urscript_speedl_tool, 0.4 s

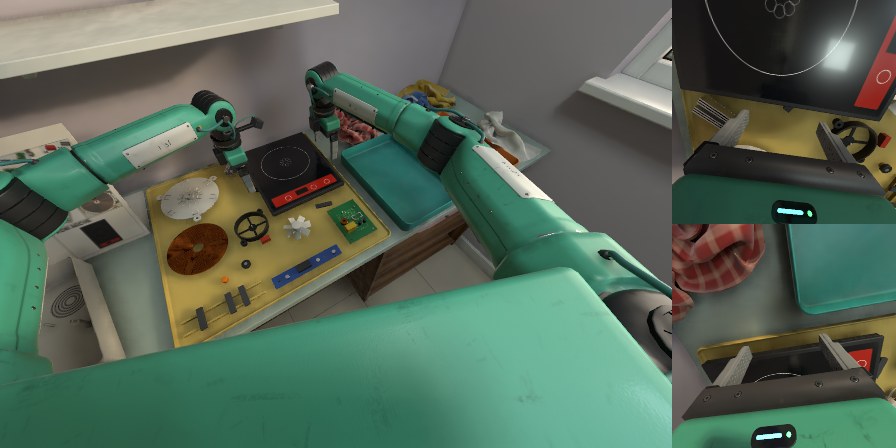R -35 495 645, 0 100 0, 51 0 -86, 100. L -278 494 497, 0 100 0, 52 0 -86, 100. Base. Camera 1358, 0 83 55, 100 0 0

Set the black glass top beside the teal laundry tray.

speedl(in_tool([-0.006, 0.001, 0.038, 0.00, 0.00, 0.00]), a=5) # right
rq_move(23) # right
speedl(in_tool([0.006, 0.001, 0.038, 0.00, 0.00, 0.00]), a=5) # left
rq_move(23) # left
set_base([0.000, 0.000, 0.000])
